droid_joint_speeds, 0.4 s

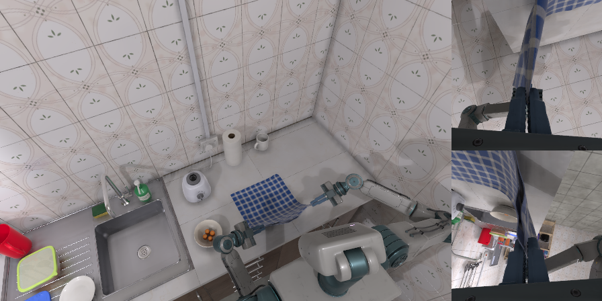R joints -14 64 124 111 -59 93, 395 -272 1066, 13 84 -53, -95 -4 -30, 3. L joints -2 -9 129 63 -104 103, 395 13 1074, 8 -93 -35, 94 -4 33, 3. Torso joints 857. Camera -10 277 2236, 60 -20 -77, -41 -91 -8

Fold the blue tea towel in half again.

[0.56, -0.50, -0.26, -0.29, -0.67, 0.59, 1.00, 0.29, 0.04, -0.23, -0.02, 0.03, 0.46, 1.00, 0.000]
